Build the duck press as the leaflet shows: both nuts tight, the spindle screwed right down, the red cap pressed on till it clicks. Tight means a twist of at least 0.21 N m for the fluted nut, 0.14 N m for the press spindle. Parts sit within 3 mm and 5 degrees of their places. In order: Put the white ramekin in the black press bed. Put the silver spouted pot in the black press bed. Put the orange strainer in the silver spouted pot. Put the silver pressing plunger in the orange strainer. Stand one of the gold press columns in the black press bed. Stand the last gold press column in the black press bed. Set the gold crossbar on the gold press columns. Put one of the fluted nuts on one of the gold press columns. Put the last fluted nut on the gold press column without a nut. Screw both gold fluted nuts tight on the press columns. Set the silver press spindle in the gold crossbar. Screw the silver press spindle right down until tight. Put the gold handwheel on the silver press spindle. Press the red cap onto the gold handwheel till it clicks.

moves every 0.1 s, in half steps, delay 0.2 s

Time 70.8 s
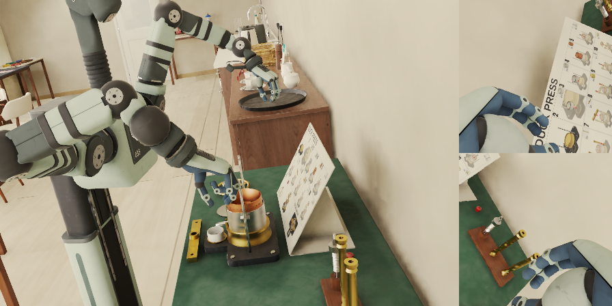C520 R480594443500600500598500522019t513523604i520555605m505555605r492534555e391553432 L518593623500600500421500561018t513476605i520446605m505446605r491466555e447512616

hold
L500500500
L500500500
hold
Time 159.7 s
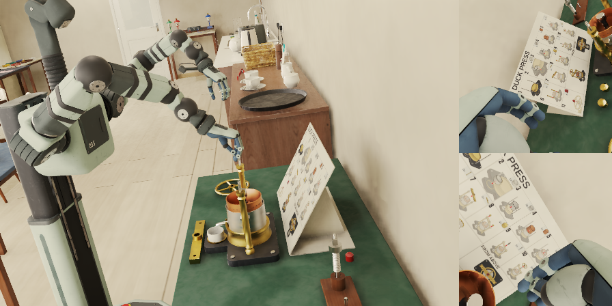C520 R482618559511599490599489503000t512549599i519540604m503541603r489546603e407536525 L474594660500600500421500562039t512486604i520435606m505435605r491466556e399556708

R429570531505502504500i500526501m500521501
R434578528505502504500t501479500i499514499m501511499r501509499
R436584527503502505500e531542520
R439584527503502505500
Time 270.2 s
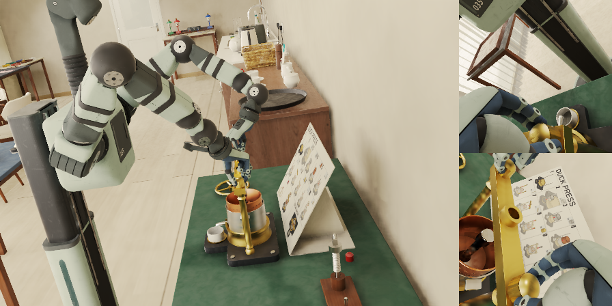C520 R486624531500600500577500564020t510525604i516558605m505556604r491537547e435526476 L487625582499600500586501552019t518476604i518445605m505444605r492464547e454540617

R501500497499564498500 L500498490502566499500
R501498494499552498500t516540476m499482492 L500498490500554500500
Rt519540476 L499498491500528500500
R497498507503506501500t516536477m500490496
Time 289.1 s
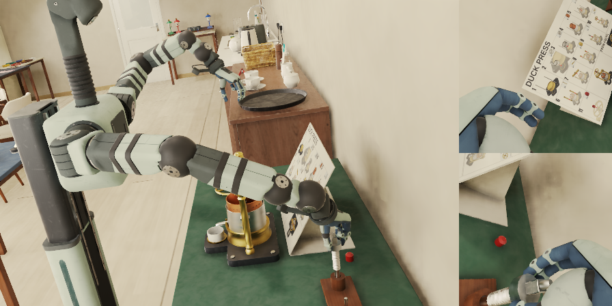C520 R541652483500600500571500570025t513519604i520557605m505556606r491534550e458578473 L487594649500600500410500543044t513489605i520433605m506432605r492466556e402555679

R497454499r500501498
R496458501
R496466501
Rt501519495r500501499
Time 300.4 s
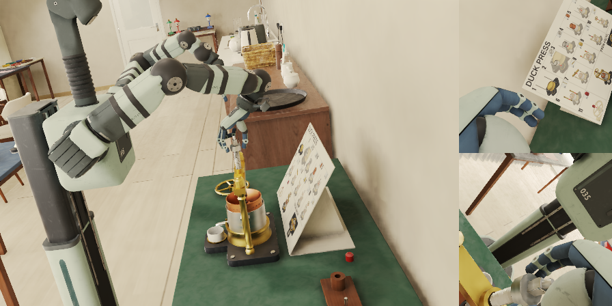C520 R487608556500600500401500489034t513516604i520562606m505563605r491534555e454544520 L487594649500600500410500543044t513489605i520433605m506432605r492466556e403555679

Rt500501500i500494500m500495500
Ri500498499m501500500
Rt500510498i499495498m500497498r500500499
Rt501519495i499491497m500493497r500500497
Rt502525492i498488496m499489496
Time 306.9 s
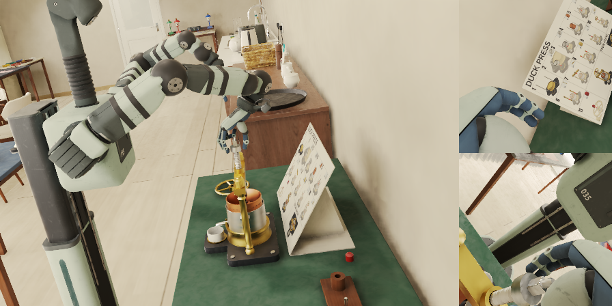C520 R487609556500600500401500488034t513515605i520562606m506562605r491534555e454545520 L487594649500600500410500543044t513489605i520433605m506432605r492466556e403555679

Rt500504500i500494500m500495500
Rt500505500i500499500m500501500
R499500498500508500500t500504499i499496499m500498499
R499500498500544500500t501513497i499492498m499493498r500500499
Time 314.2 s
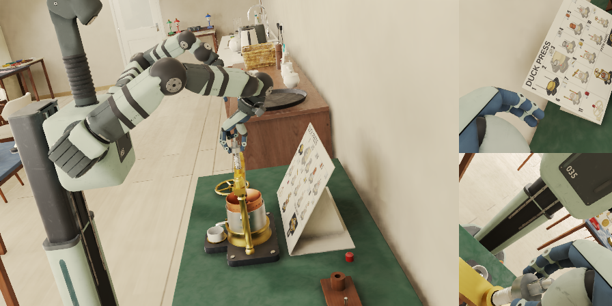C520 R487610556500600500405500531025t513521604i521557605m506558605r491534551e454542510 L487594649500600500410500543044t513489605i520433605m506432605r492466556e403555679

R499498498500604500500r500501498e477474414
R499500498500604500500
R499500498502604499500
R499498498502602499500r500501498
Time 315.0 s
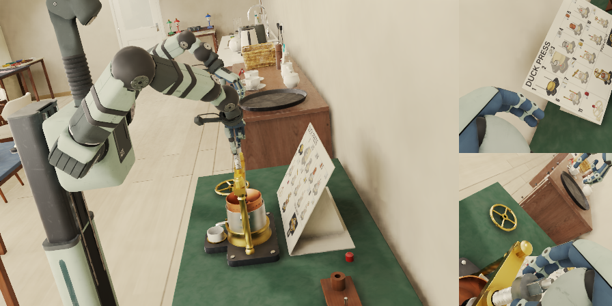C520 R487610556500600500533500595025t513520604i521557605m506558605r491536547e441529483 L487594649500600500410500543044t513489605i520433605m506432605r492466556e403555679

R501500497500604500500
R499500496500604500500
R498500497500604500500
R498500497500604500500
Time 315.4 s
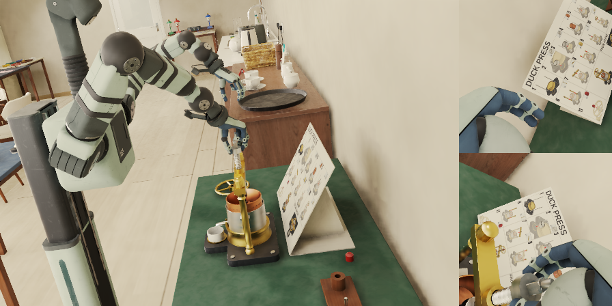C520 R487610556500600500590501544025t514520604i521557605m506558605r491537547e436521496 L487594649500600500410500543044t513489605i520433605m506432605r492466556e403555679

R498500497500604500500
R498500497501580497500
R498500497501540497500
hold
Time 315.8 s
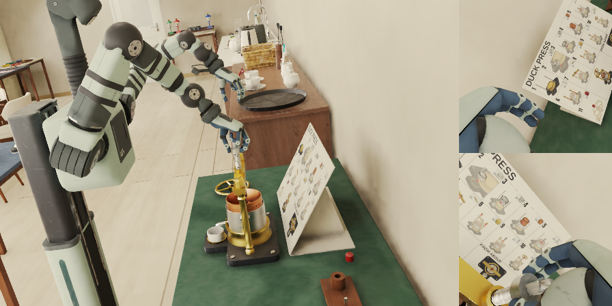C520 R487610556500600500596499471025t514520604i521557605m506558605r491537547e432520519 L487594649500600500410500543044t513489605i520433605m506432605r492466556e403555679

hold
hold
R499500498500498500500t500512497i498493498m500494498
R499500498500496500500t499500500i500499500m500500501
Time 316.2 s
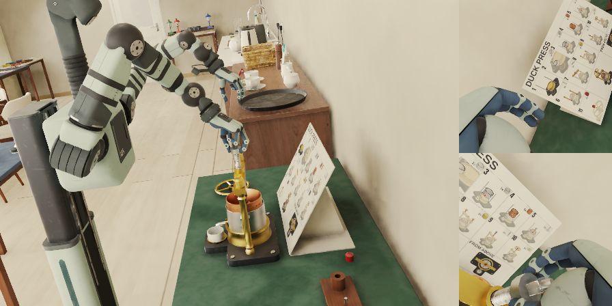C520 R487610556500600500595500470025t514520604i521557605m506557605r491537547e432520520 L487594649500600500410500543044t513489605i520433605m506432605r492466556e403554679

R498500497500490500500i500501500m500501500
R498500497500480500500t500500499
R496500498500448500500t500500499i500501500m500501500
R496498498500414500500t500499500i500501500m500501500
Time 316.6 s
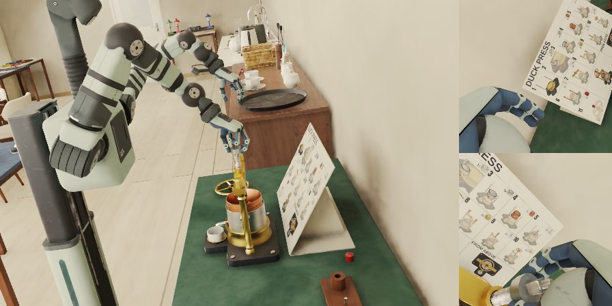C520 R487611556500600499599500484029t514518604i521559605m506559605r491537547e432520518 L487594649500600500410500543044t513489605i520433605m506432605r492466556e403555679

R496498498501402502500t500495500i500505500m500505500e524510382
R497500495501400502500t499493500i500509500m500509499r500499504
R498500497502400499500t499491500i499510500m500512499
R498500501502398499500t499494500m500507500r500499504
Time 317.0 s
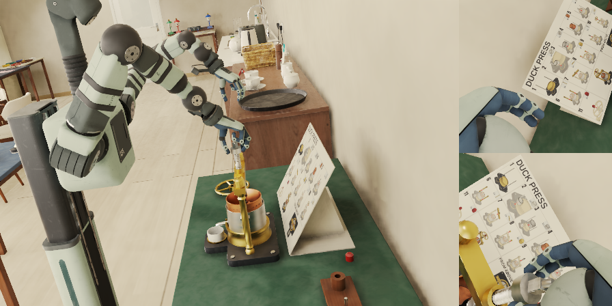C520 R486610556499600500589501546038t514514604i521564605m506564605r491536548e436521495 L487594649500600500410500543044t513489605i520433605m506432605r492466556e403555679

R498498501500400500500r500499504
R497498499500398500500m500499500r500499504
R499498498500398500500r500499503
R499498498500400500500
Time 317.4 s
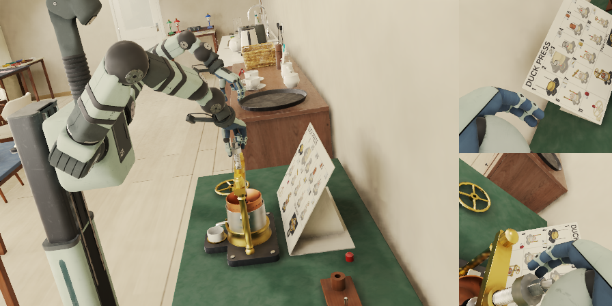C520 R486610557500600500531500595050t513508604i520570605m506571605r491535554e441529483 L487594649500600500410500543044t513489605i520433605m506432605r492466556e403555679

R498500497500400500500
R496500498500400500500
R496498498500400500500
R496498498500400500500
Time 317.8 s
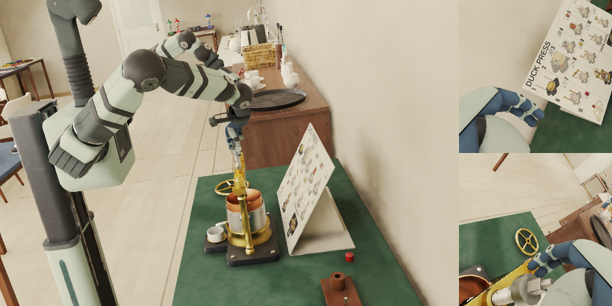C520 R487610556500600500455500590050t513508604i520570605m506570605r491534555e449535492 L487594649500600500410500543044t513489605i520433605m506432605r492466556e403555679

R496500498500400500500
R496500498500400500500
R496498498498402501500
R496498498498408501500
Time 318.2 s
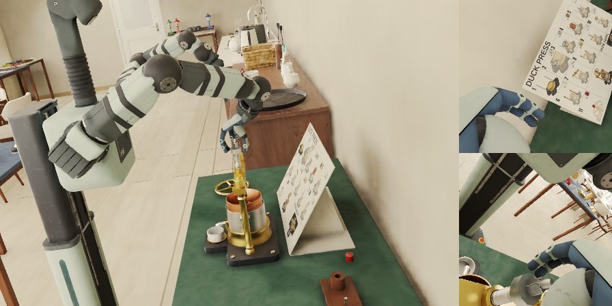C520 R487610557501600501406500533050t513508604i520570605m506570605r491534555e454541510 L487594649500600500410500543044t513489605i520433605m506432605r492466556e403555679

R496500498500444500500
R497500495500480500500
hold
hold
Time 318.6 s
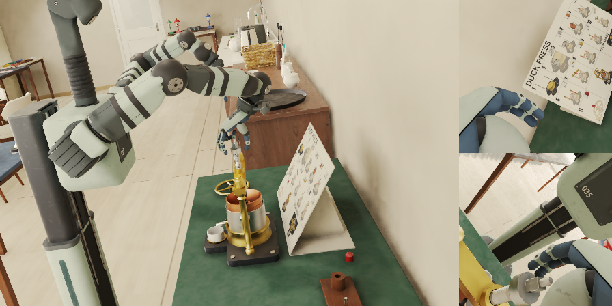C520 R487610557500600500401500488050t513508604i520570605m506570605r491534555e454545520 L487594649500600500410500543044t513489605i520433605m506432605r492466556e403555679

hold
hold
Rt500505500i500496500m499497500
Rt500506500i500495500m499495500
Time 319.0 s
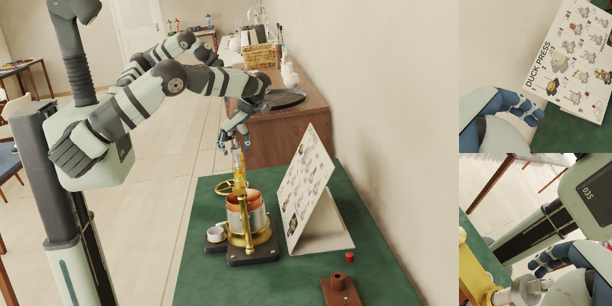C520 R487610556500600500401500488050t513508604i520570605m506570605r491534555e454545520 L487594649500600500410500543044t513489605i520433605m506432605r492466556e403555679

R496498498i500495500
Rt500505500i500495500m500495500
Ri500495500m500496500
Rt499504500i500495500m500496500
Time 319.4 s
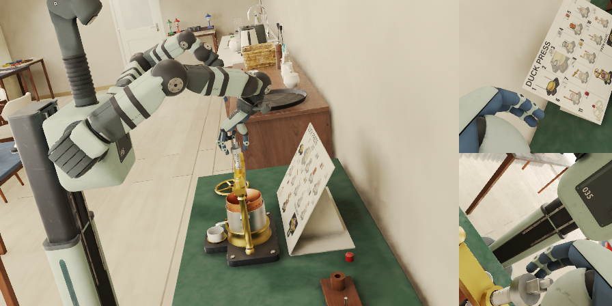C520 R486610557500600500401500489038t513514604i520565605m505565605r491534555e454545520 L487594649500600500410500543044t513489605i520433605m506432605r492466556e403555679

Rt499503500i500495500m500496500
Rt500503500i500495500m500496500
Rt500504500i500495500m500496500
Rt500499500i500499500m500496500
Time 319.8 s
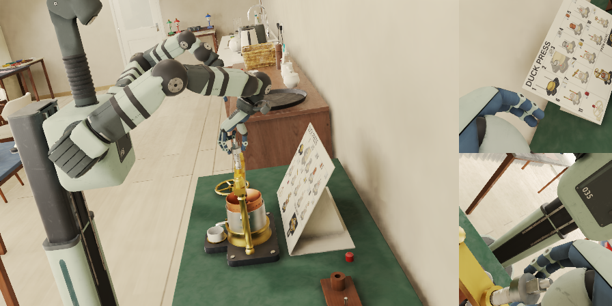C520 R487610557500600500401500489029t513517604i520558606m505559605r491534555e454545520 L487594649500600500410500543044t513489605i520433605m506432605r492466556e403555679

R498500497500524500500m500496500
R499500498500566500500t500504499i499496499m500499499
R498500497500594500500t501514497i499492498m500495498r500500499
R498500497500602500500t502522495i498488497m500491497r500500497
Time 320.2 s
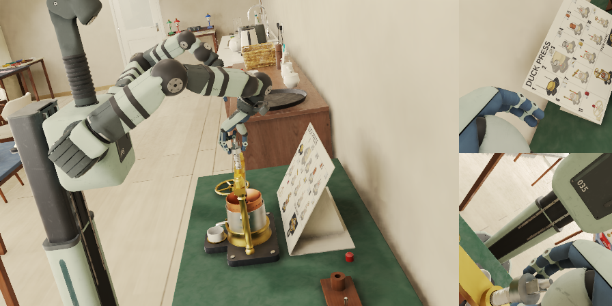C520 R486610557500600500401500513028t512517604i520558606m505557605r491534555e455544515 L487594649500600500410500543044t513489605i520433605m506432605r492466556e403555679

R498500497500602500500t504524493i498487496m500490496
R496500498502604499500i498486496m500489496e478474411
R496500498502602499500r500500498
R496500498500602500500r500500498
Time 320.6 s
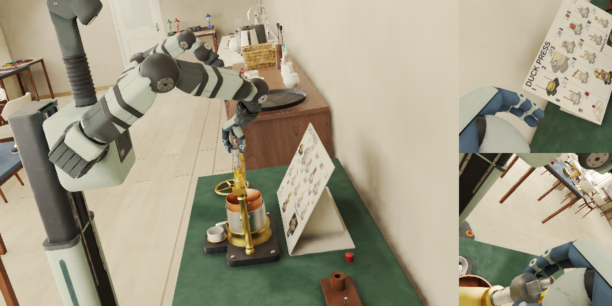C520 R487611557500600500439500579025t511519604i520557605m505556604r491534552e451537496 L487594649500600500410500543044t513489605i520433605m506432605r492466556e403555679

R496500498500604500500r500500498e469480441
R496500498500602500500
R494500499500602500500t506524493r500501498
R494500499500604500500
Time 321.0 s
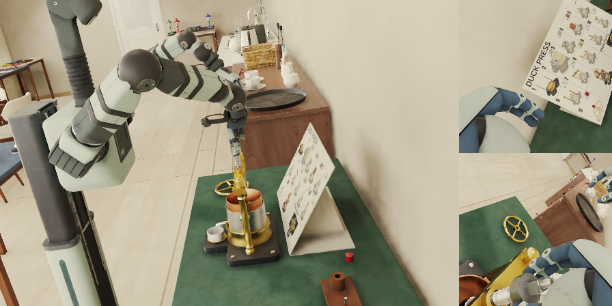C520 R487611557500600500513500599024t510519604i520557605m505556605r491534550e444532483 L487594649500600500410500543044t513489605i520433605m506432605r492466556e403555679

R494502499500602500500
R494502499500602500500r500501498
R493502500500604500500e481466593
R494500502500604500500
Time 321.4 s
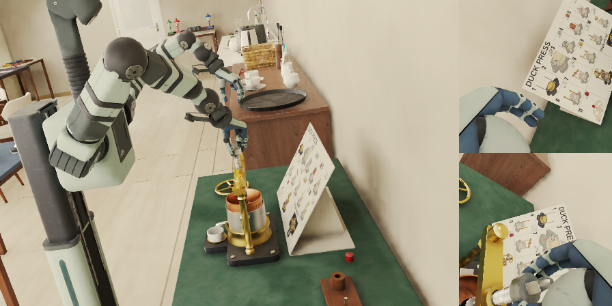C520 R487611556500600500579500561024t511520604i520557605m505556605r491535548e438523490 L487594649500600500410500543044t513489605i520433605m506432605r492466556e403555679

R494500502500602500500
R494500502499602498500
R494500502499580498500
R494500502500540500500t507523493
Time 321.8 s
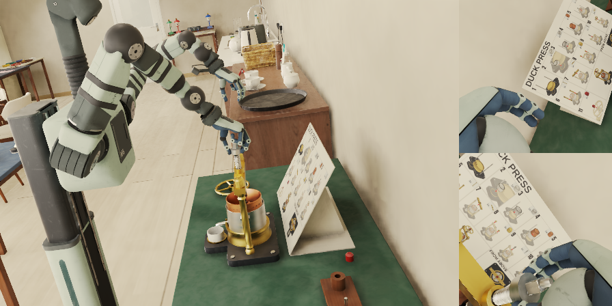C520 R487611556500600500599500487024t511520604i520557606m505556605r491536547e433520514 L487594649500600500410500543044t513489605i520433605m506432605r492466556e403555679

hold
hold
hold
Rt502512497i499492498m500495498
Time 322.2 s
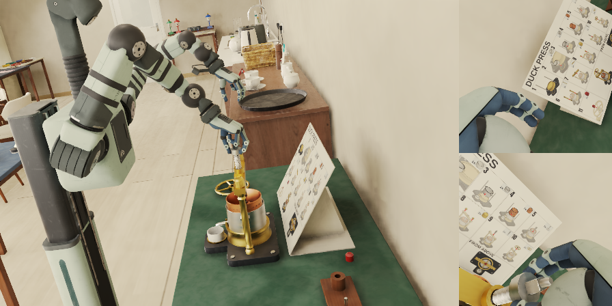C520 R487611556500600500595500470025t513519604i520557606m505556605r491536547e433521520 L487594649500600500410500543044t513489605i520433605m506432605r492466556e403555679

R497500502500496500500t499500500i500499500m500501500
R497500502500488500500i500501500
R495498503500478500500t499500500m500501500
R496500501499446503500t500499500
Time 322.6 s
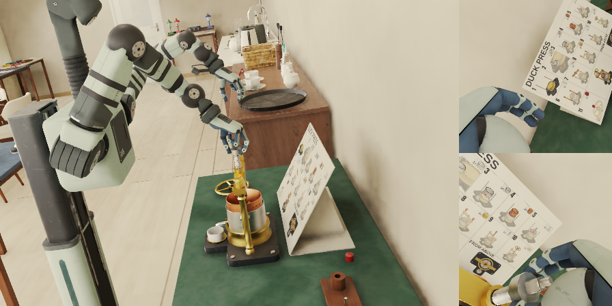C520 R487611556501600500597499475028t512518604i521559606m505558605r491536547e433521519 L487594649500600500410500543044t513489605i520433605m506432605r492466556e403555679

R497500499499414503500i500501500m500500499 L498498497
R496500498500402500500t500495500i500505500m500503500e523512385
R495500496502400499500t500493500i500508500m500508500r500499504
R498498497500400500500t500491500i499509500m500512500
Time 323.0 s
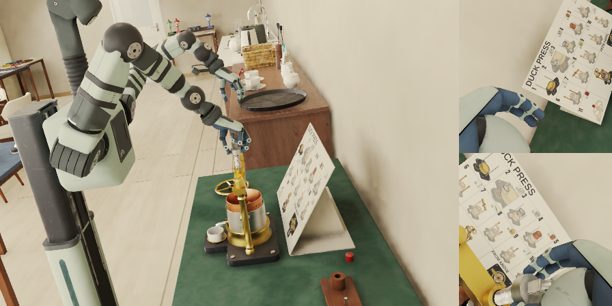C520 R486611557500600499596500529032t512516604i521561606m505561605r491536547e435520501 L487594649500600500410500543044t513489605i520433605m506432605r492466556e403555679

R499498498500400500500t500494500m500509500r500500505
R497500499500400500500m500504500r500499505
R499500498500400500500i500501499
R501500497500400500500m500499500r500499503
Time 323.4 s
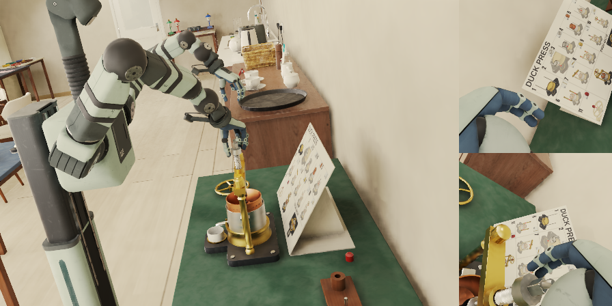C520 R486611557500600500549500587049t512508605i520570606m505571605r491535553e440528483 L487594649500600500410500543044t513489605i520433605m506432605r492466556e403555679

R499500498500400500500
R497500499500400500500
R498500497500398500500
R498498497500400500500
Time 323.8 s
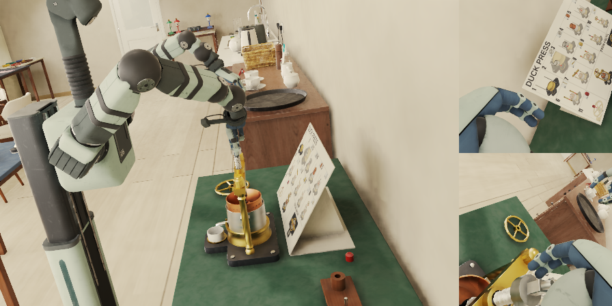C520 R487611557500600500474500596050t512508604i520570605m505571605r491534555e447534488 L487594649500600500410500543044t513489605i520433605m506432605r492466556e403555679

R496498498501400502500
R496500498498400501500
R496500498498400501500
R496498498500400500500
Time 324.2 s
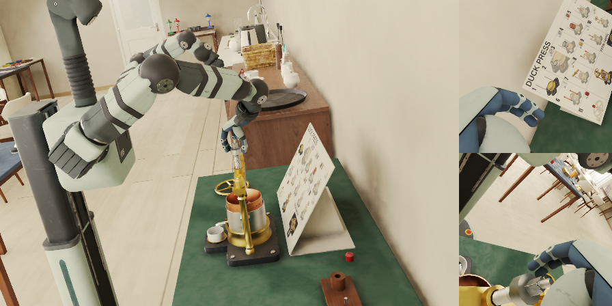C520 R487611557500600500414500550050t512508604i520570605m505570605r491534556e453540505 L487594649500600500410500543044t513489605i520433605m506432605r492466556e403555679

R497498495500408500500
R497498495498444501500
R496500498500482500500
R497500495
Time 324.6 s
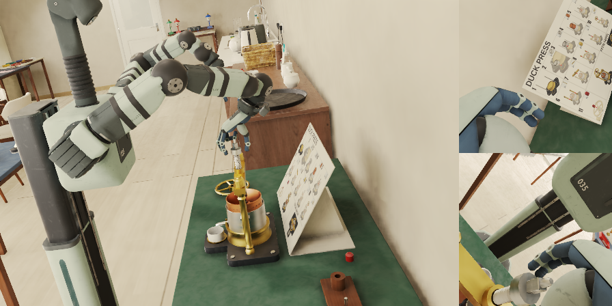C520 R487611557499600500401499489050t512508604i520570605m505570605r491534556e454545520 L487594649500600500410500543044t513489605i520433605m506432605r492466556e403555679

hold
Rt500502500i500498500m500498500
Rt500505500i500495500m500495500
Rm500495500
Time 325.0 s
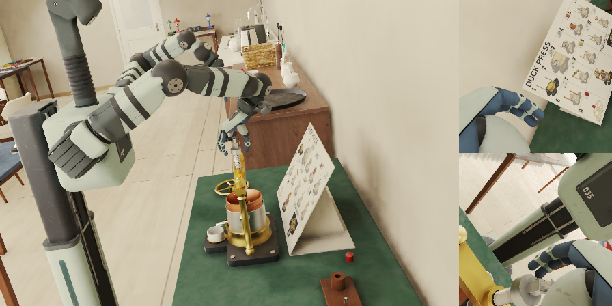C520 R487611556500600501401500489049t512508604i520569605m505570605r491534556e454545520 L487594649500600500410500543044t513489605i520433605m506432605r492466556e403555679

Rt500505500i500495500m500495500
Rt500504500i500495500m500495500
Rt500504500m500495500
Rt500504500i500496500m500495500
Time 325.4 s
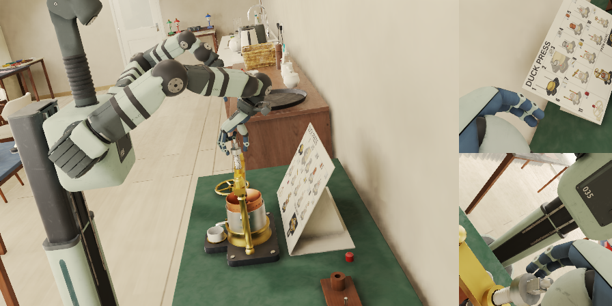C520 R487611556500600500401500489037t512514605i520563605m505564605r491534556e454545520 L487594649500600500410500543044t513489605i520433605m506432605r492466556e403555679

Rt500504500i500496500m500495500
Rt500504500i500496500m500495500
Rt500505500i500496500m500499500
Rt500505499i500499500m500497499
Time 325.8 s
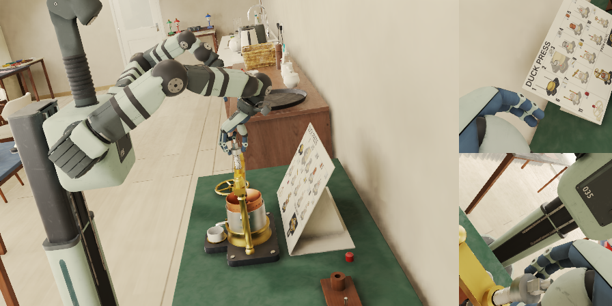C520 R487611556500600500401500489028t512518605i520558605m505558606r491534556e454545520 L487594649500600500410500543044t513489605i520433605m506432605r492466556e403555679

Rt501514497i499495499m500493497r500500498
Rt502522493i499491497m500489495
Rt502523492i499489496m500488495r500500497
R496498498500506500500t503524492i499488496m499487495
R496498498500542500500i498488497r500500498
R496498498500582500500r500500498
